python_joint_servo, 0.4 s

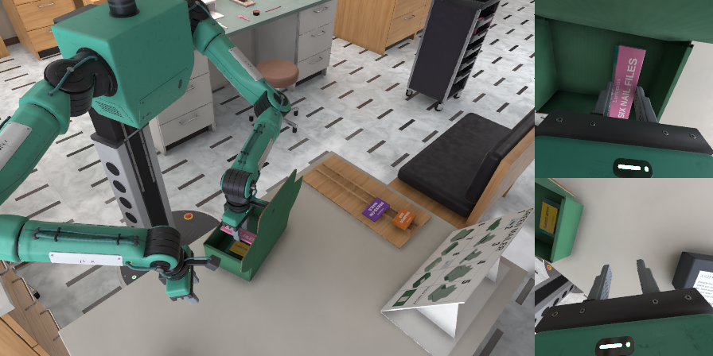R joints 61 75 -77 108 84 -67 -2, 514 -417 173, 9 17 -98, 56 -83 -9, 40. L joints 57 -4 -83 78 56 -91 78, 491 -159 96, 0 0 -100, -3 -100 0, 33. Torso joints 771. Base. Camera 894 -756 1014, -33 64 -69, 88 47 1
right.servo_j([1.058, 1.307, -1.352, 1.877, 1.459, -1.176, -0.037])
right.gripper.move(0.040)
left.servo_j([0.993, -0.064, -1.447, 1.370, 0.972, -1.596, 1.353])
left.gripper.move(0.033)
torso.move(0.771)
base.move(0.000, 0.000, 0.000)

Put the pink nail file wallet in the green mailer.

left.servo_j([0.931, -0.090, -1.481, 1.253, 0.918, -1.502, 1.307])
left.gripper.move(0.025)
